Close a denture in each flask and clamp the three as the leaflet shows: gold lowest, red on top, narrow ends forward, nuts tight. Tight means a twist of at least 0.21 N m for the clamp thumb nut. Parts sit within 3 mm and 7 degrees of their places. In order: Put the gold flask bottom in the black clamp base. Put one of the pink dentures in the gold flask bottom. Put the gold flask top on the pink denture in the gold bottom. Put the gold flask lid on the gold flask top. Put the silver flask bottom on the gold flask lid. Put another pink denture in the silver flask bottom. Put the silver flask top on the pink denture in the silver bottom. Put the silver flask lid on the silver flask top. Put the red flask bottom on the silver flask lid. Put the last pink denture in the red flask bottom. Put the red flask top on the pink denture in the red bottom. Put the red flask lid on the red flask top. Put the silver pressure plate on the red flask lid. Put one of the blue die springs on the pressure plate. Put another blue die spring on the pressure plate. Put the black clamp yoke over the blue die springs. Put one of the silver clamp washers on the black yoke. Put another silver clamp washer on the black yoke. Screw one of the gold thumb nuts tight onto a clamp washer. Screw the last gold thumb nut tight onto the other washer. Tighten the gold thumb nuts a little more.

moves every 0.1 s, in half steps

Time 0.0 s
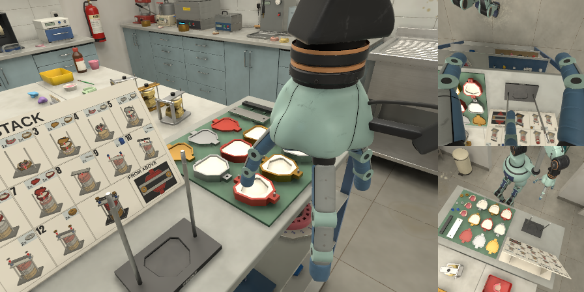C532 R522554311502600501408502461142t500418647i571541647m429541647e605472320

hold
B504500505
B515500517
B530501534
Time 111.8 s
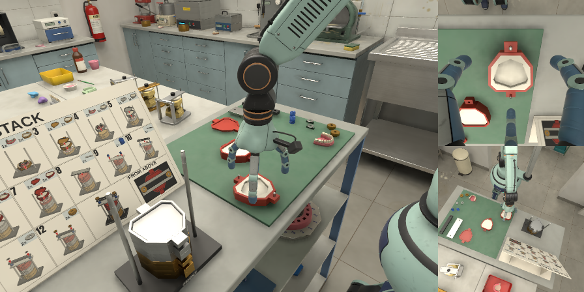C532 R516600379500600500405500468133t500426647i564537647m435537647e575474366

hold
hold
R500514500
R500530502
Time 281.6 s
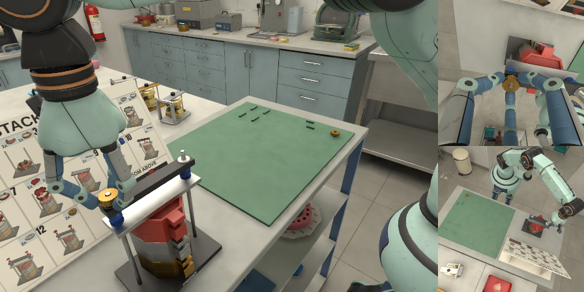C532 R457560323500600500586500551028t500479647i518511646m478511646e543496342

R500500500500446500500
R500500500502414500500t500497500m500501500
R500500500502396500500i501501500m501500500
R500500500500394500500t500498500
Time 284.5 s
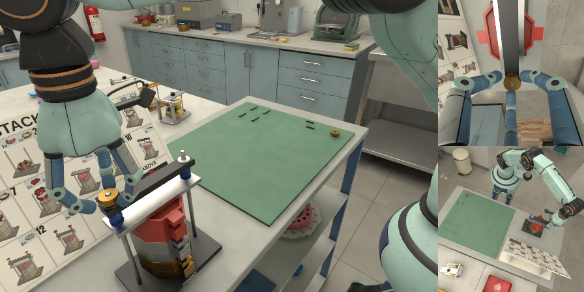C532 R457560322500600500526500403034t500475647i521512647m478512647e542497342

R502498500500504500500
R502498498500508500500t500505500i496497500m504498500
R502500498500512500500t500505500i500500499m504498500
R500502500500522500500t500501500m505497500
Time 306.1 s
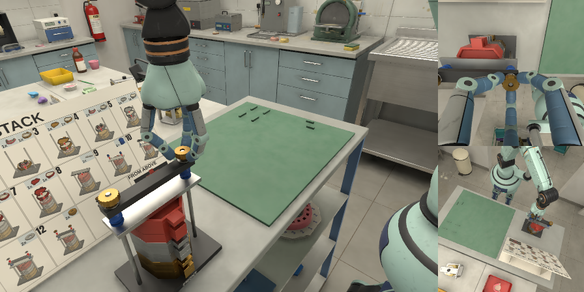C532 R480559348500600500594500533024t500480646i517509646m483510646e565478355

R500500500
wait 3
R500502500500498500500t500510496i489495495m509492495
R500504500500496500500t500504498i496498498m504497498
R500504500500490500500t500499500i501500500m499500500
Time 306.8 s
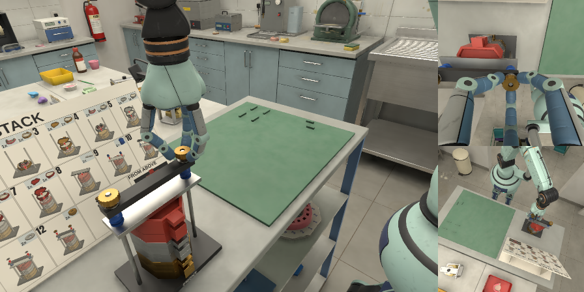C532 R480559348500600500594500535025t500480646i517510646m482510646e565478355

R500504498500480500500t500497500i503501500m498501500
R500504500500446500500t500497500i503501500m497502500
R500502500500410500500i502501500
R500500500500394500500
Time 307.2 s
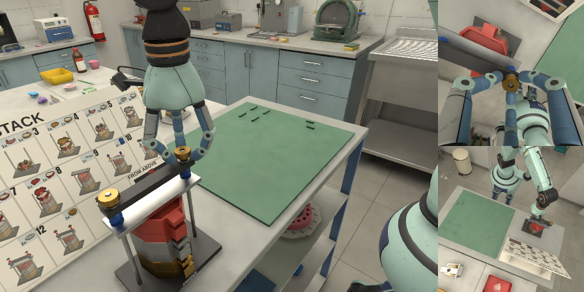C532 R480559348500600500566500575031t500476646i520511646m479512646e565478355

R500500500500392500500t500499500i501501500
R500500500500392500500t500499500
R500500500500394500500i501501500m499500500
R500500500500394500500
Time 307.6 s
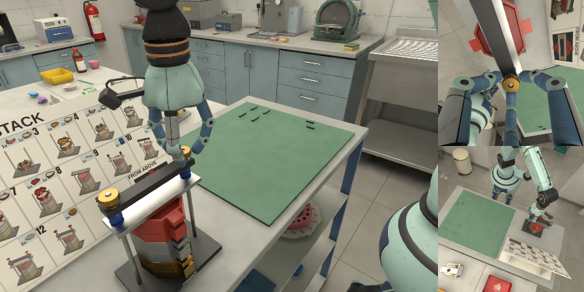C532 R481559348500600500500500600033t500476646i521512646m479512646e565478355

R500500500500392498500
R498500500500392498500
R498500500500390500500
R500500500500392500500
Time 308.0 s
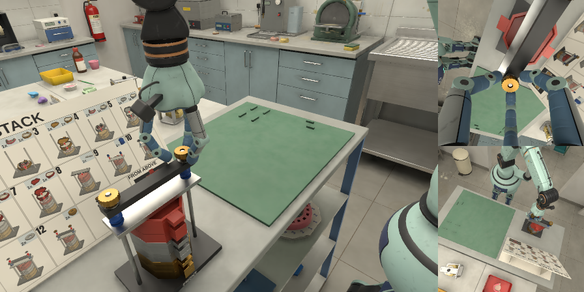C532 R480559348500600500421500561033t500476646i521512646m478512646e565478355

R500500500500392500500
R500500500500392500500
R500500502500392500500
R500500500500392498500
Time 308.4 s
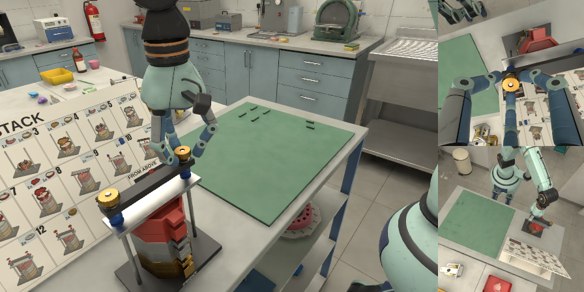C532 R480559348500600500401500484033t500475646i521512646m478512646e565478355

R500500500500392498500
R500500500500392500500
R500500500500392500500
R500500500500390500500
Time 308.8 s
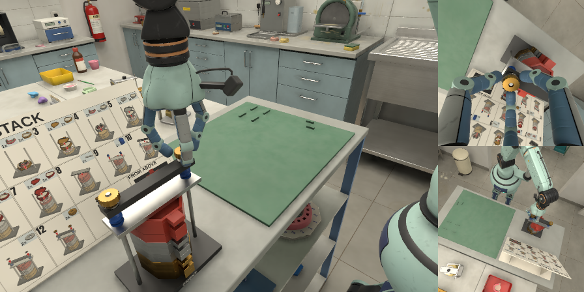C532 R480559348500600500444500417033t500475646i521512646m478512646e565478355

R500500498500390500500
R500500500500392500500
R500500500500392500500
R500500500500392500500
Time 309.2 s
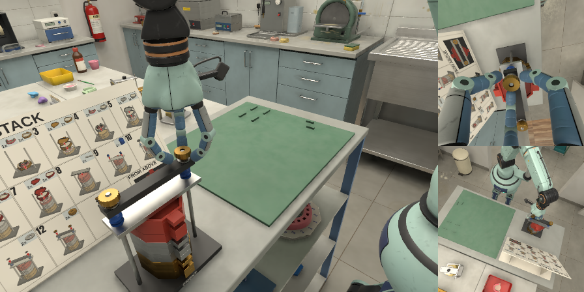C532 R480559348500600500522500403033t500475646i521512646m478512646e565478355

R500500500500392500500
R502500500500392500500
R502500500500394500500
R500500500500394500500
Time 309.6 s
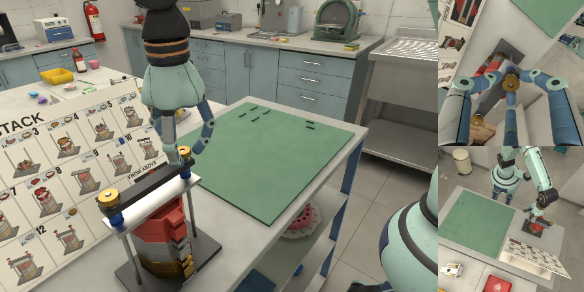C532 R480559348500600500581500441033t500475646i521512646m478512646e565478355

R500500500500400500500
R500500500500436500500
hold
hold
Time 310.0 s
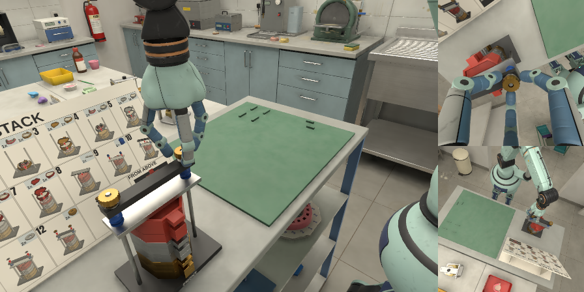C532 R480559348500600500599500485033t500476646i521512646m478512646e565478355

hold
R498498500500504500500t500504500i496498500m504498500
R498496500500508500500
R500498500500512500500t500504500
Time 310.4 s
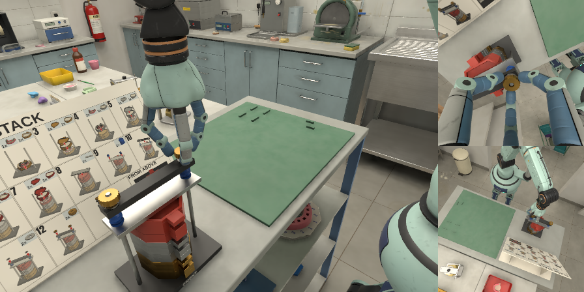C532 R480559348500600500598500481028t500479646i519511646m481511647e565478355

R500500500500522500500t500504500i496498500m504498500
R500500500500554500500t500502500i500501500m500501500
R500500500500588500500t500503499i495498498m505497498
R500500498500606500500t500507497i489495495m510493495
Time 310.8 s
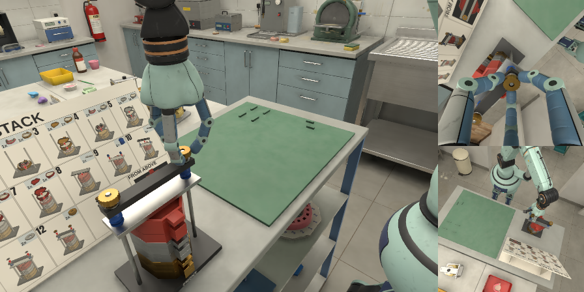C532 R480559348500600500578500437026t500480647i519510647m482511646e565478355

R500500498502606500500t500510495i485492493m514491493
R500500500502606500500m512491493
R500500500500606500500i486494493m511492494
R500500500500608500500
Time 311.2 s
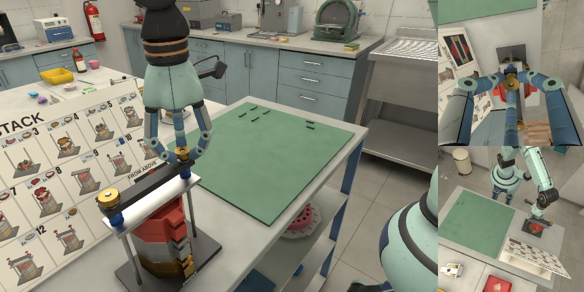C532 R480559348500600500508500400024t500480646i518509646m483510646e565478355

R500500500500608500500
R500500500500608500500
R500500500500608500500
R500500500500608500500
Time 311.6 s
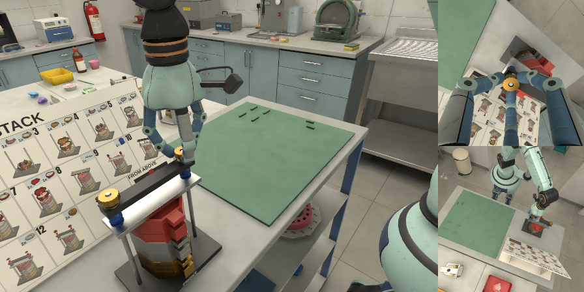C532 R480559348500600500433501426024t500480646i518509646m483510646e565478355

R500500500500606502500
R500498500500606502500
R500498500500608500500i487495494m510491494
R498500500500606500500
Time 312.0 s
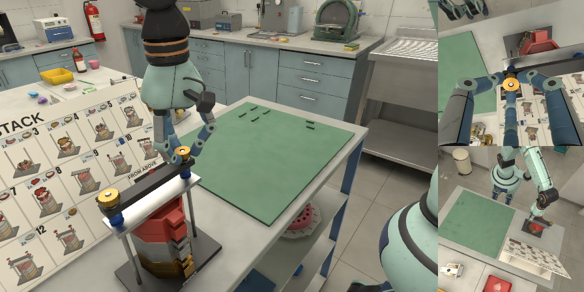C532 R480559348500600500401500488024t500480646i518509646m483510646e565478355

R498498500500606500500
R500498500500606500500
R500500500500606502500
R500500498500610502500
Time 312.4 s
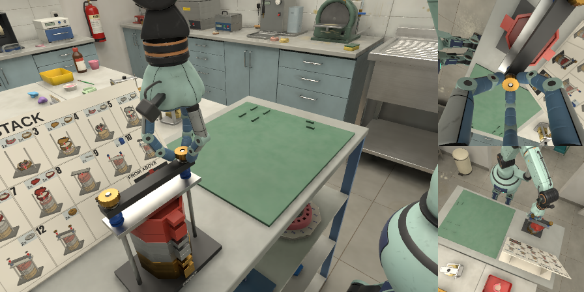C532 R480559348500600500429500571024t500480646i517509646m482509646e565478355

R500498498500610500500
R500500500500608500500
R498500500500606500500
R500498498500606500500
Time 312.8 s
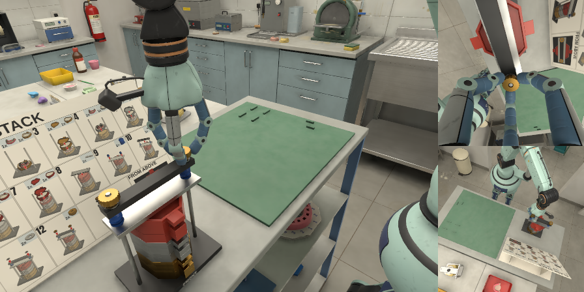C532 R480559348501600500503500600024t500480646i517510646m482509646e565478355

R500498498500606502500
R500500500500610502500
R500498500500606500500i489493495m513492494
R500498500500606500500
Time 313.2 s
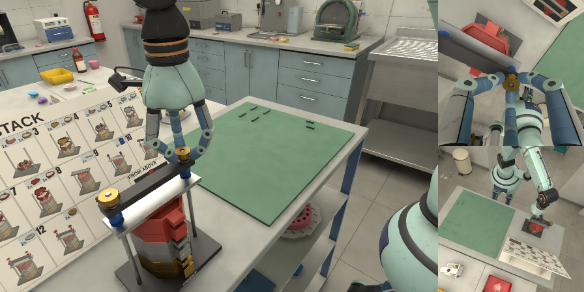C532 R480559348500600500575500566024t500480646i517510646m482510646e565478355

R500500500500602500500
R500498500500564500500
hold
hold
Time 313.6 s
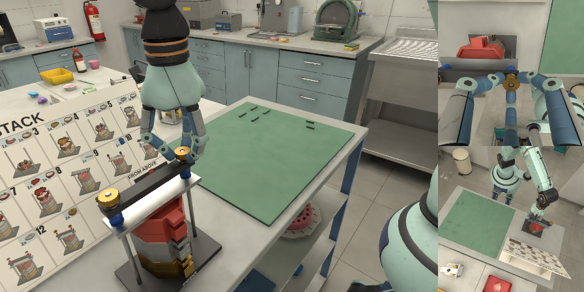C532 R480559348500600500594500533024t500480646i517509646m483510646e565478355

R500500500500500500500
hold
Rt500508497i491495496m509493496
R500498500500498500500t500503499i497498499m503498499
R500500500500496500500t500499500i501501500m499501500
R498500500500490500500t500497500i503502500m497502500
R500500500500480500500t500497500
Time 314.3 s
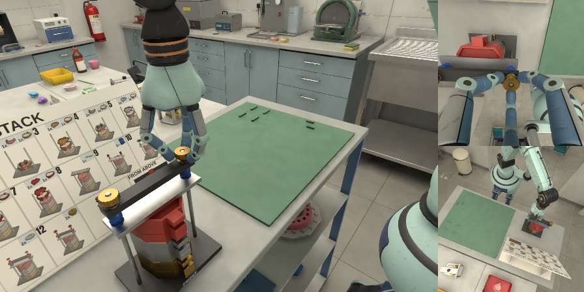C532 R480559348500600500593500537028t500479646i519511647m481511647e565478355

R500500500500446500500
R500500500500410500500i502501500
R500500500500394500500t500499500m499500500
R500500500500392500500t500499500
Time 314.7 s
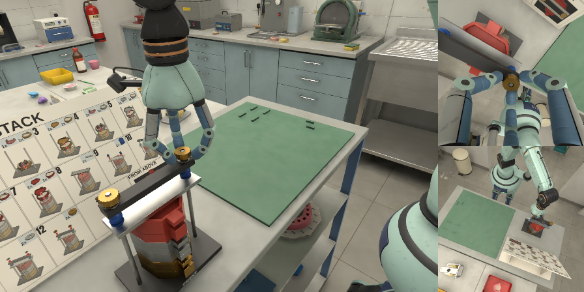C532 R480559348500600500558500582032t500477646i521512646m479512647e565478355

R500500500500392500500
R500500500500392500500t500499500
R500500500500394500500
R500500500500390500500m500501500
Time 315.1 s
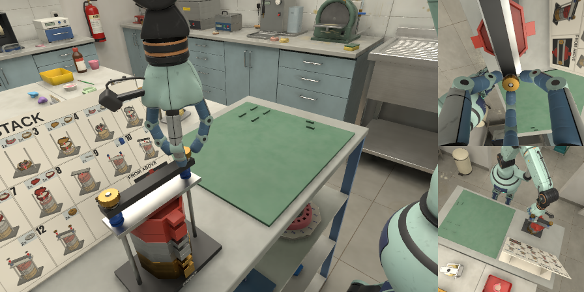C532 R480559348500600500480500598033t500475646i522512646m479512647e565478355

R500502500500392500500
R500502500500392500500
R500500500500392498500
R500500500500392498500
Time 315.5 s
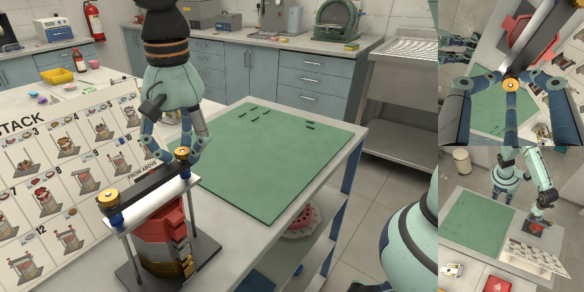C532 R480559348500600500415500552034t500475646i522512646m479513647e565478355

R500500500500392500500
R500500500500394500500
R500498500500392500500
R500500500500392500500
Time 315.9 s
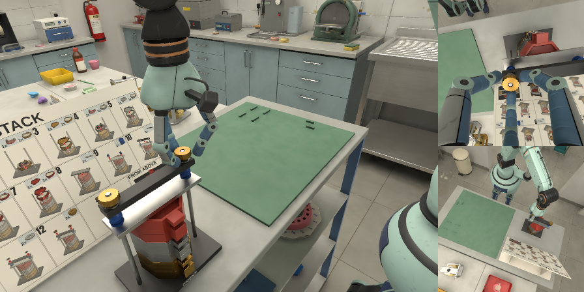C532 R480559348500600500401500483034t500475646i522512646m479513647e565478355

R500500500500394498500
R500500500500392498500
R500500500500392500500
R500500500500392500500
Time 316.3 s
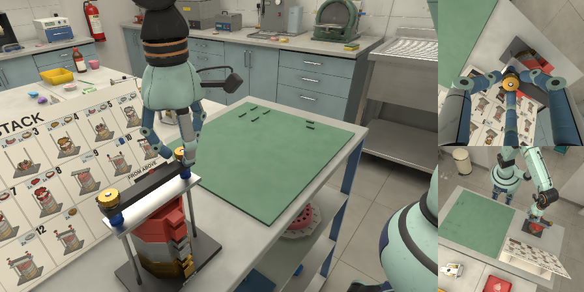C532 R480559348500600500453500412034t500475646i522512646m479513647e565478355

R502500500500392500500
R500500500500390500500
R500498500500392500500
R500500500500392500500
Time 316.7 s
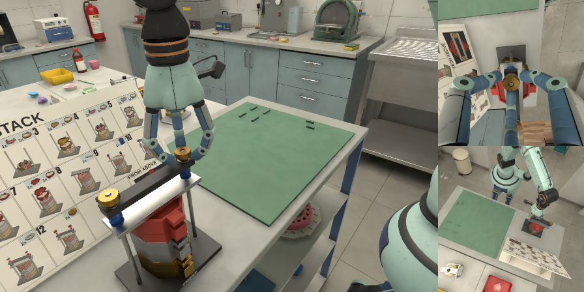C532 R480559348500600500532500405034t500475646i522512646m479513647e565478355

R500500500500392500500
R500500500500392500500
R498500500500392500500
R500500500500400500500
